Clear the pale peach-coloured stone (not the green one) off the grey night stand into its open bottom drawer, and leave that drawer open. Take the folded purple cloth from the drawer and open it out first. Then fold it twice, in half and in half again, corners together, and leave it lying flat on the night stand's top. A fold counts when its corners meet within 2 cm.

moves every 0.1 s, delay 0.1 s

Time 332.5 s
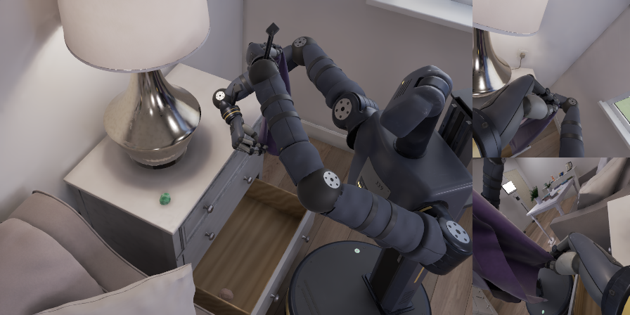C549 R525798516585537464461500408000t514540625i526548625m506551626r490543556l478542551e559749578 L529708524562540567576487437000t514461625i524452625m507452626r490457556l478458551e546708403

hold
hold
hold
hold
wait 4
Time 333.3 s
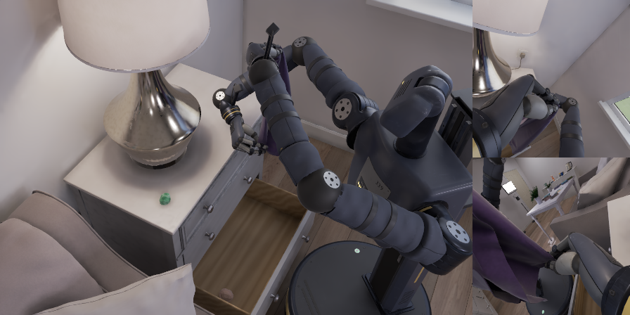C549 R525798516585537464461500408000t514540625i526548625m506551626r490543556l478542551e559749578 L529708524562540567576487437000t514461625i524452625m507452626r490457556l478458551e546708403

hold
hold
hold
hold
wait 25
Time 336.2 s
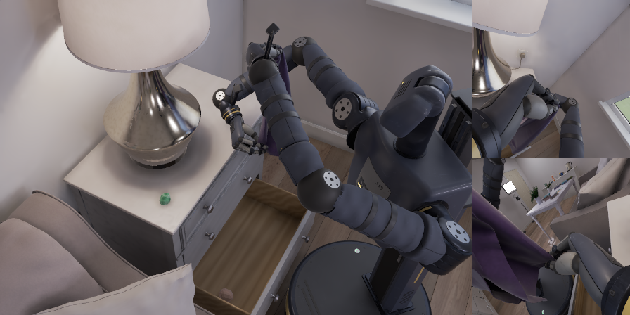C549 R525798516585537464461500408000t514540625i526548625m506551626r490543556l478542551e559749578 L529708524562540567576487437000t514461625i524452625m507452626r490457556l478458551e546708403

hold
hold
hold
hold
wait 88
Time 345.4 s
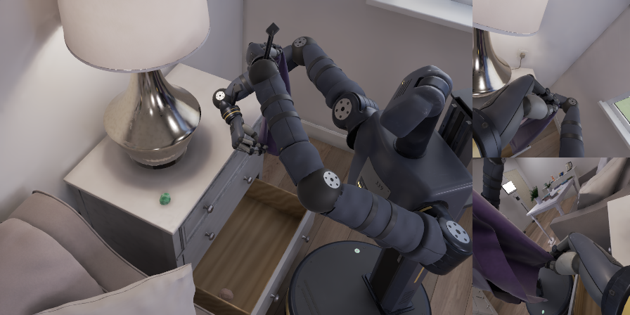C549 R525798516585537464461500408000t514540625i526548625m506551626r490543556l478542551e559749578 L529708524562540567576487437000t514461625i524452625m507452626r490457556l478458551e546708403

hold
hold
hold
hold
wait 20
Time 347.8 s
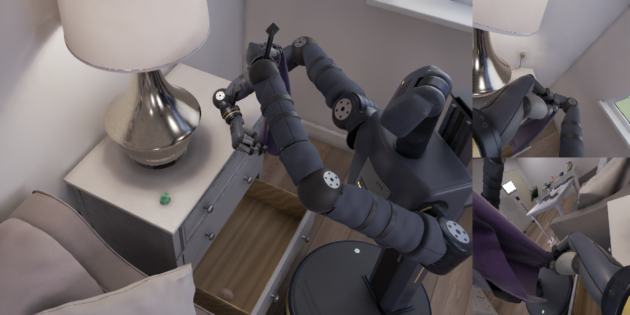C549 R525798516585537464461500408000t514540625i526548625m506551626r490543556l478542551e559749578 L529708524562540567576487437000t514461625i524452625m507452626r490457556l478458551e546708403

hold
hold
hold
hold
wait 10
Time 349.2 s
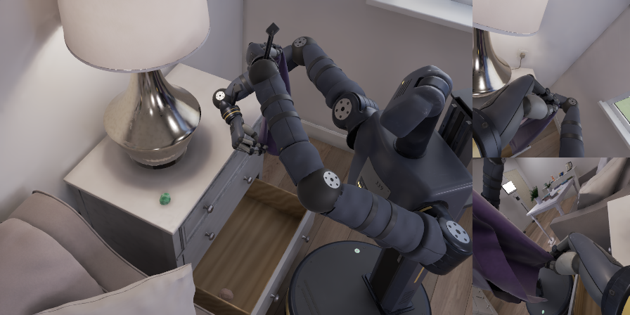C549 R525798516585537464461500408000t514540625i526548625m506551626r490543556l478542551e559749578 L529708524562540567576487437000t514461625i524452625m507452626r490457556l478458551e546708403

hold
hold
hold
hold
hold
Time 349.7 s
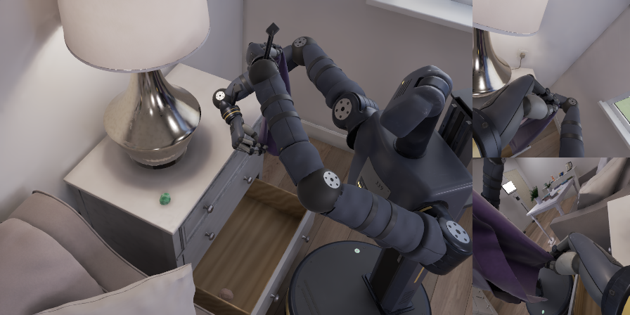C549 R525798516585537464461500408000t514540625i526548625m506551626r490543556l478542551e559749578 L529708524562540567576487437000t514461625i524452625m507452626r490457556l478458551e546708403

hold
hold
hold
hold
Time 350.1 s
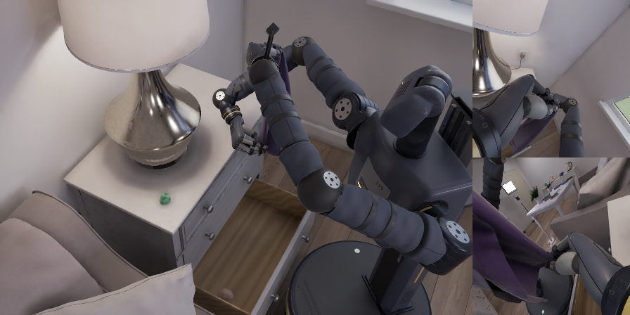C549 R525798516585537464461500408000t514540625i526548625m506551626r490543556l478542551e559749578 L529708524562540567576487437000t514461625i524452625m507452626r490457556l478458551e546708403

hold
hold
hold
hold
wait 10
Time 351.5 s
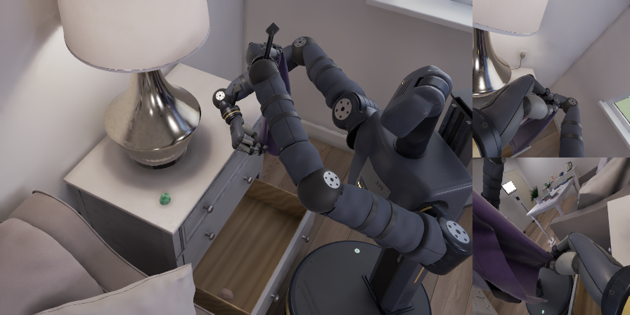C549 R525798516585537464461500408000t514540625i526548625m506551626r490543556l478542551e559749578 L529708524562540567576487437000t514461625i524452625m507452626r490457556l478458551e546708403

hold
hold
hold
hold
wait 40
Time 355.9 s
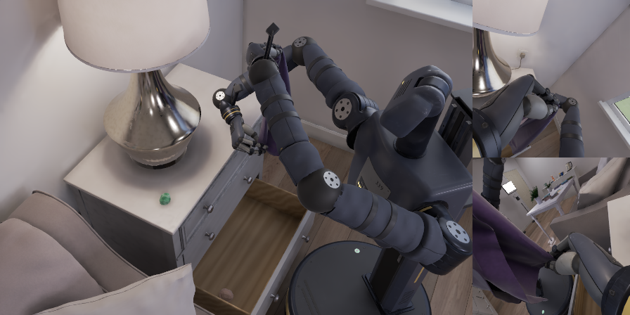C549 R525798516585537464461500408000t514540625i526548625m506551626r490543556l478542551e559749578 L529708524562540567576487437000t514461625i524452625m507452626r490457556l478458551e546708403

hold
hold
hold
R498499504501501500500 L500499500500500501500
R495497508502502501500 L500499500500500502500
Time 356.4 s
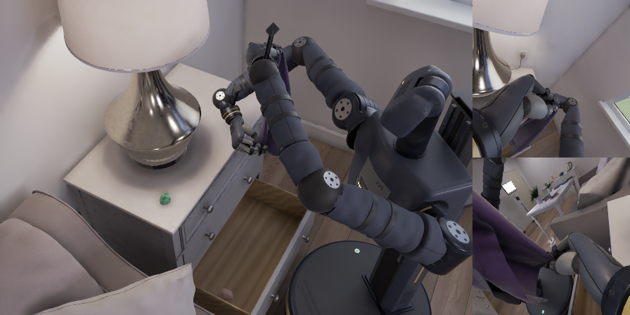C549 R525798516585537464461500408000t514540625i526548625m506551626r490543556l478542551e559749578 L529708524562541567576487437000t514461625i524452625m507452626r490457556l478458551e546708403

R492495515502503504500 L499499500500500504500
R489494521503505506500 L499499499501500506500
R485492526504507507500 L499499499502500507500
R483490530504507507500 L499499499501500508500
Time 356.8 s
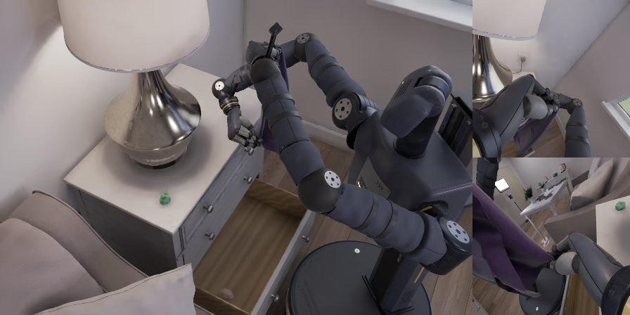C549 R520796523580544460455501411000t514540625i526548625m506551626r490543556l478542551e560746579 L529708524559544567577493437000t514461625i524452625m507452626r490457556l478458551e546707403

R483489532504508508500 L499499500501499509500
R484490532505508508500 L498499500502499509500
R486490530505508508500 L498499499502500509500
R486489528505508508500 L498499499501501510500
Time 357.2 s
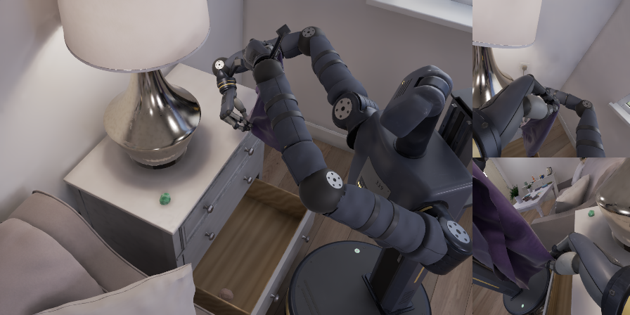C549 R512792537569556454444501417000t514540625i526548625m506551626r490543556l478542551e564741579 L528708524552550569578505437000t514461625i524452625m507452626r490457556l478458551e546706401

R487489528506508507500 L498499500501501512500e505492498
R488489527506507506500 L499499500501502515500
R489489526506507506500 L499499500501502516500e503494499
R489489525505507506500 L498500500501503516500m497517489
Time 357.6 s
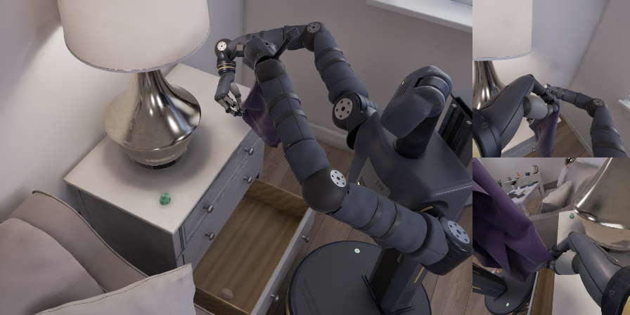C549 R506788550557567452435501424000t514540625i526548625m506551626r490543556l478542551e567737580 L527708524543559569574521436000t514461625i524452625m507452626r490457556l478458551e548704400

R489488525505507506500e505498501 L498500500500503516500
R490488524506507506500 L499500501500502516500
R491489523506508506500 L500501501501502516500e502495499
R491489522506508505500 L499501500501503516500e503494498
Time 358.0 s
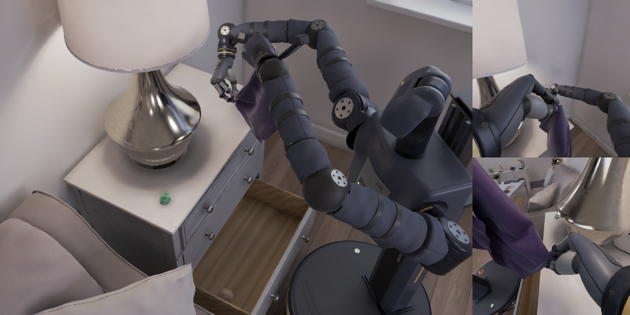C549 R501783561545576452426501432000t514540625i526549625m506551626r490543556l478542551e569735580 L525708524530567568564539433000t514461625i524452625m507452626r490457556l478458551e548703400

R491488520506507505500 L498501500500503516500
R492489519506506505500 L497501500500503516500
R493490518506505505500 L498502500500503516500
R493489518505505504500 L499502500499503515500
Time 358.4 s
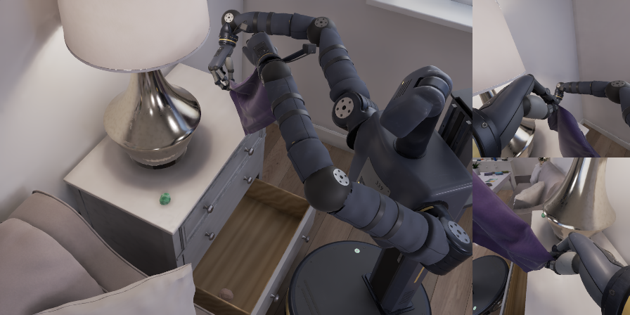C549 R497779570534583455420501441000t514540625i526549625m506551626r490543556l478542551e571732580 L524709524515573567549553431000t514461625i524452625m507452626r490457556l478458551e548702399

R493489517506504503500 L499503500498503515500
R493489516506504503500 L498504501498503516500e503496501
R494490515506504504500 L498505501498503516500e504493500
R495490515506504504500 L499505500498503516500e502496500
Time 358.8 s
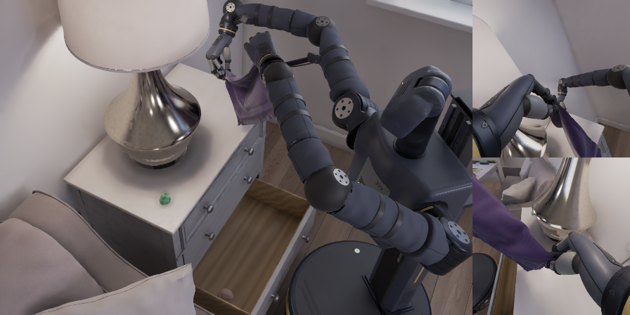C549 R493774578527588461416501446000t514540625i526549625m506551626r490543556l478542551e571732580 L522711525500576565532561427000t514461625i524452625m507452626r490457556l478458551e549702400

R495489515506504504500 L499506500498503516500
R494489514505504503500 L498506500499503516500
R494490513506504503500 L498507500499503516500
R495491513506504504500 L498508500498503516500
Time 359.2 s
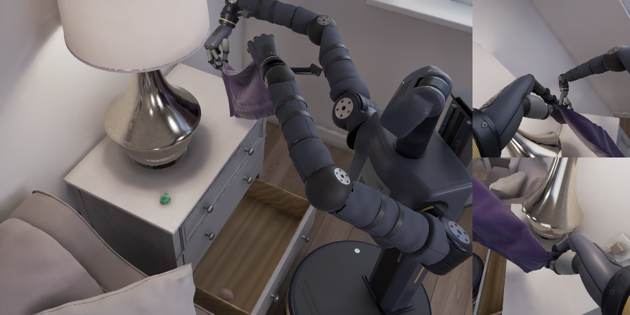C549 R491770585519592467412501452000t514540625i526549625m506551626r490543556l478542551e571731580 L521714525484576563513565425000t514461625i524452625m507452626r490457556l478458551e549702399

R495490513506504504500e500501501 L498508501498503515500
R495490513506503504500 L498509501498503515500
R494491513506503503500 L497511501497504516500
R494491513507503503500 L497512500496504516500
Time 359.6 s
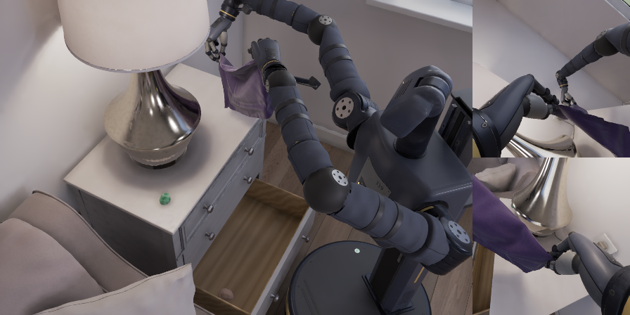C549 R488766591512596475410500456000t514540625i526549625m506551626r490543556l478542551e571730580 L519718525469572562493563423000t514461625i524452625m507452626r490457556l478458551e548703399

R494492512507502503500 L497513500496504515500
R494491513507502503500 L497515501496504515500
R494492513507502503500 L496517501496503515500e499503502
R494493512507502503500 L496519501496503515500e500501502
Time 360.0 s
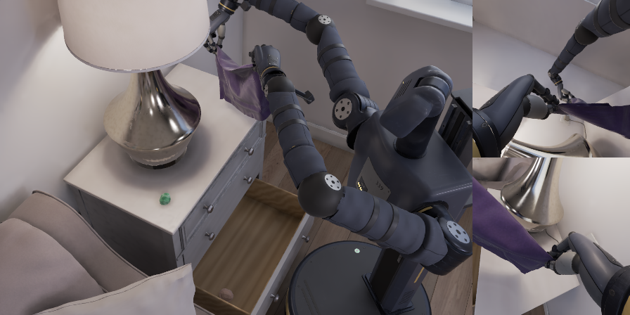C549 R485762598508599485408501460000t514540625i526549625m506551626r490543556l478542551e569730580 L517724526456567560475554420000t514461625i524452625m507452626r490457556l478458551e546707400

R495493510507502503500 L497519501496504515500e498505501
R496492509507502504500 L496520500496504515500e496508501
R496492508508502504500 L496521500497504515500e497506501
R496492507508502503500 L497522500496504515500e499502502
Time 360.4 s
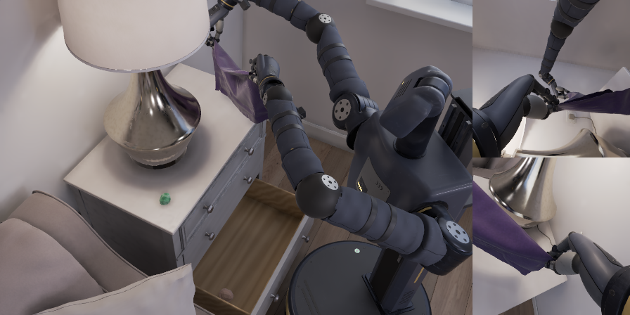C549 R483759603502600495407500463000t514540625i526549625m506551626r490543556l478542551e569728579 L515732526445559559459542419000t514461625i524452625m507451626r490457556l478458551e545709400

R497493506508502503500 L497524499495504515500e498504501
R498494505508502503500 L496525498495504515500e496509500
R498494503508502503500 L495528498495504515500e491521500
R498495502508501503500 L496528499496504514500e489528499
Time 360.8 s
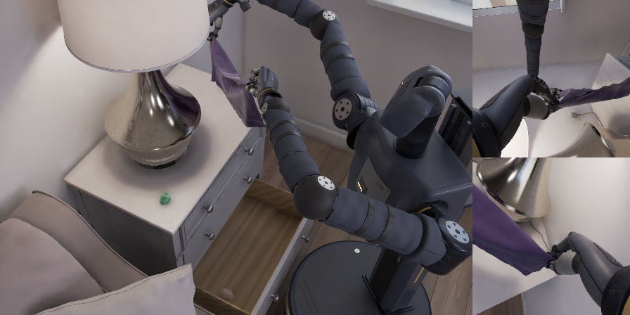C549 R481756606498600508406501466000t514540625i526549625m506551626r490543556l478542551e572725579 L513743525436549559446525420000t514461625i524452625m507451626r490457556l478458551e544712401

R499495502507501503500 L496526499496503512500e491525499
R500497501506501503500 L497522499496502510500e494519499
R500497501504501502500 L499516499497502507500e496513499
R500498500503501501500 L500510499499501505500e498508499
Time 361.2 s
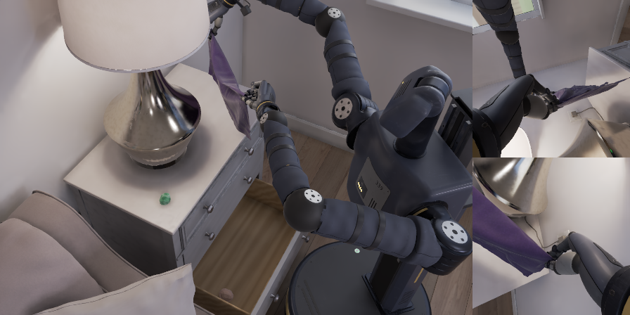C549 R481755607494598518405500467000t514540625i526549625m506551626r490543556l478542551e576723579 L511754525430541559439510421000t514461625i524452625m507451626r490457556l478458551e540722400

Le499504500
L500501499e500500499
Le500499500
Le500500500
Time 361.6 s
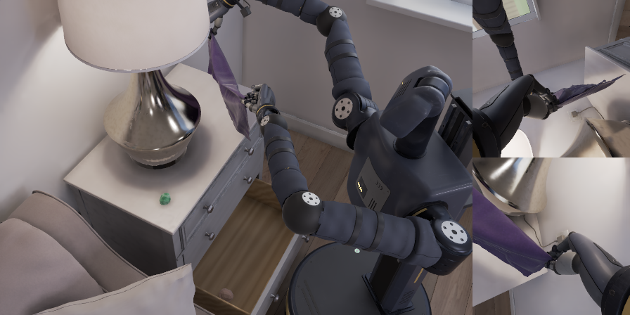C549 R480755607494598520405501468000t514540625i526549625m506551626r490543556l478542551e577722579 L511755525430539560438508422000t514461625i524452625m507451626r490457556l478458551e539725400

Le500501500
Le500500500
R500499500 Le500500500
Le500500500
hold
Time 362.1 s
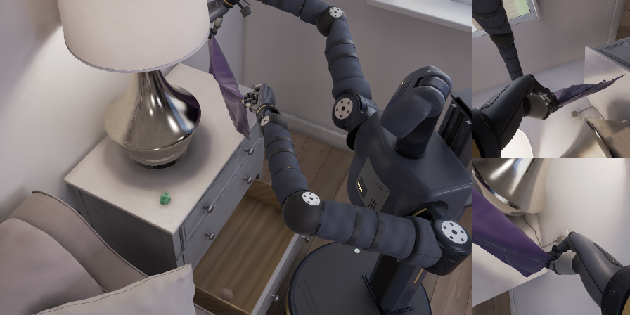C549 R480754607494598520405500468000t514540625i526549625m506551626r490543556l478542551e577722579 L511755525430539559438508422000t513461625i524452625m507451626r490457556l478458551e539725400

hold
hold
hold
hold
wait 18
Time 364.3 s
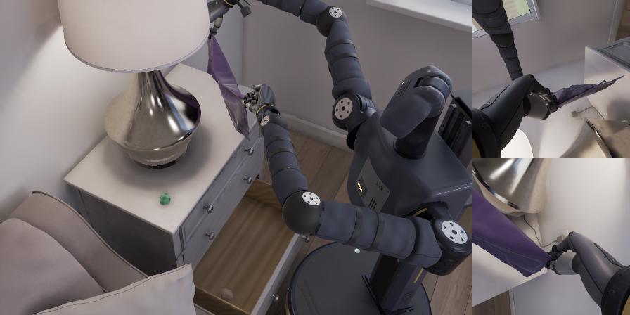C549 R480754607494598520405500468000t514540625i526549625m506551626r490543556l478542551e577722579 L510755525430539559438508422000t513461625i524452625m507451626r490457556l478458551e539725400

hold
hold
hold
hold
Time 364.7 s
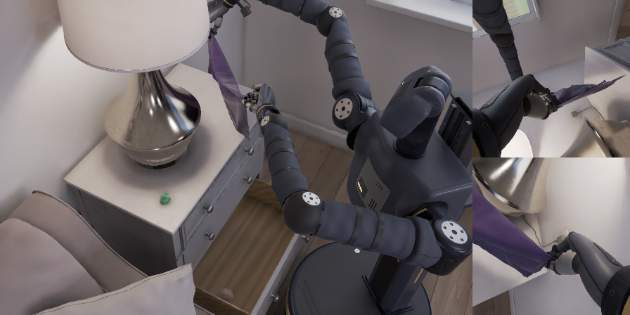C549 R480754607494598520405500468000t514540625i526549625m506551626r490543556l478542551e577722579 L511755525430539559438508422000t513461625i524452625m507451626r490457556l478458551e539725400

hold
hold
hold
hold
hold
hold
hold
hold
hold
hold
hold
hold
hold
hold
hold
hold
hold
hold
hold
hold
hold
Lm497519488
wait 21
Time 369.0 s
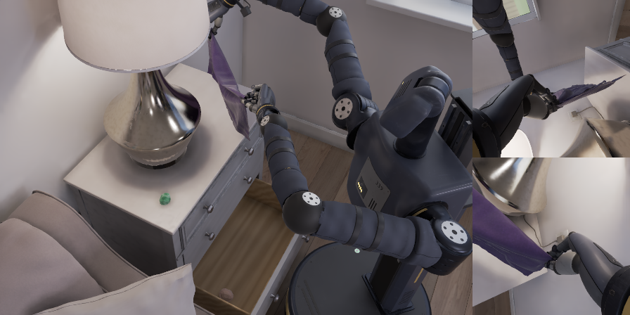C549 R480754607494598520405500468000t514540625i526549625m506551626r490543556l478542551e577722579 L511755525430539559438508422000t513461625i524452625m506451627r490457556l478458551e539725400

hold
hold
hold
hold
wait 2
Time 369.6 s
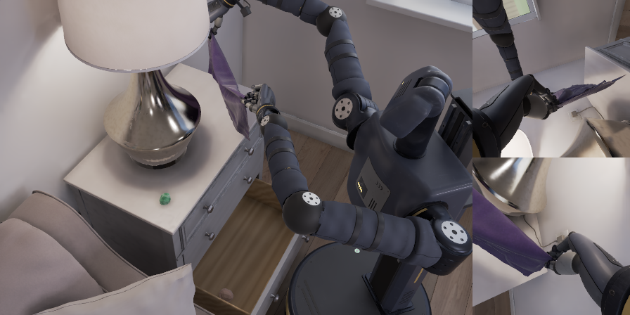C549 R480754607494598520405500468000t514540625i526549625m506551626r490543556l478542551e577722579 L511755525430539559438508422000t513461625i524452625m506451627r490457556l478458551e539725400

hold
hold
hold
hold
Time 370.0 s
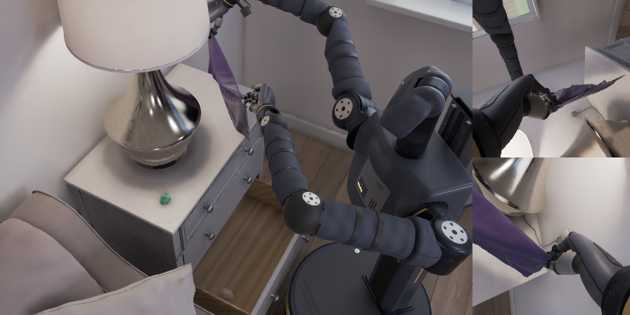C549 R480754607494598520405500468000t514540625i526549625m506551626r490543556l478542551e577722579 L511755525430539559438508422000t513461625i524452625m506451627r490457556l478458551e539725400

hold
hold
hold
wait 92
R503500500
